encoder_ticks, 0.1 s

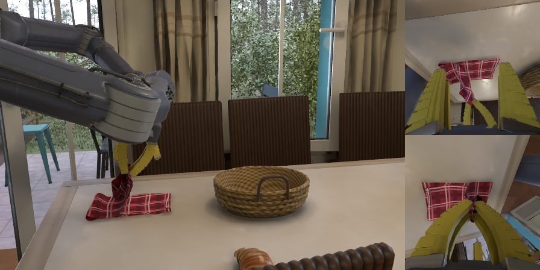R joints 68 3 -87 90 -129 114 137, 423 113 887, -35 0 -94, -94 -3 35, 1. L joints 85 64 -115 120 -109 56 130, 440 281 872, 0 -37 -93, 100 3 -1, 100. Camera 503 -939 1225, 11 97 -22, 99 -12 -2
2824,2080,1060,3072,581,3348,3611,1,3017,2776,739,3416,810,2684,3524,100

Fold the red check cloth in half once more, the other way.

2816,2066,1049,2969,612,3338,3530,1,3017,2776,739,3416,811,2684,3524,100
